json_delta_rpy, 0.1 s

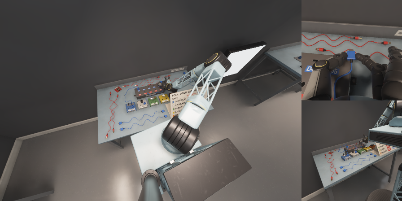R 758 -302 927, 85 -2 -53, -4 -100 -3, 21, tips 0 -25 175, 30 109 169, 0 20 177, -30 109 169. Camera 4 176 1892, 49 -21 -85, -40 -92 0

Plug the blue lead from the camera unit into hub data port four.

{"arm": {"position": {"x": 0.1, "y": 0.0, "z": 1.4}, "rotation": {"roll": 0.1, "pitch": 0.2, "yaw": 0.0}, "grip": 0.04, "index": {"index_x": 0.0, "index_y": -2.6, "index_z": 1.6}, "ring": {"ring_x": 0.0, "ring_y": -2.6, "ring_z": 1.6}}}
